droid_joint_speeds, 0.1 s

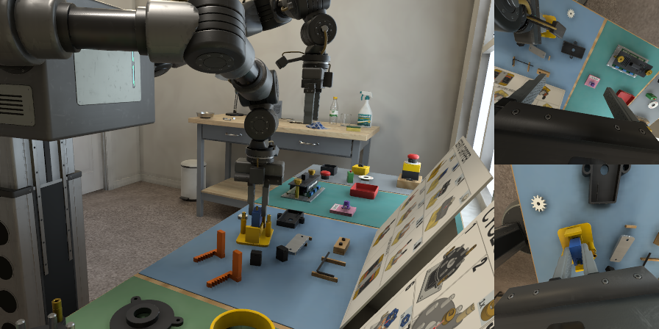R joints 93 -18 -113 78 -67 8 -89, 448 107 63, 0 0 -100, 99 11 0, 19. L joints 117 30 -108 97 -84 23 154, 540 249 279, 0 0 -100, 0 100 0, 110. Torso joints 741. Base. Camera 654 -676 361, -28 93 -23, 95 30 4

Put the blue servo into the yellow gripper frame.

[-0.02, -0.01, -0.01, -0.02, 0.01, -0.01, 0.00, 1.00, 0.00, 0.00, 0.00, 0.00, 0.00, 0.00, 0.00, 0.00, 0.000, 0.000, 0.000, 0.00]
